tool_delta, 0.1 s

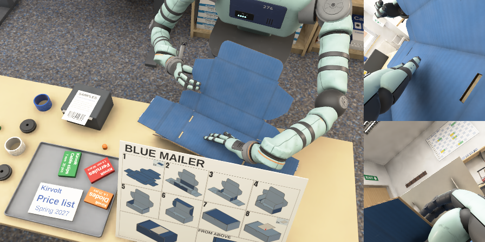R 73 830 686, 88 -1 -48, -44 -41 -80, 44, tips 13 11 104, 18 68 105, 4 69 105. L 162 957 490, -13 99 3, 77 12 -62, 25, tips 47 -88 62, 22 -120 81, 4 -129 85. Base. Camera 1717, 1 84 54, 100 -2 0

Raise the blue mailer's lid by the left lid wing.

R499508500500500504496t503504500i500500500m500500500 L501503510494501501485t500500500i500501501m502521517
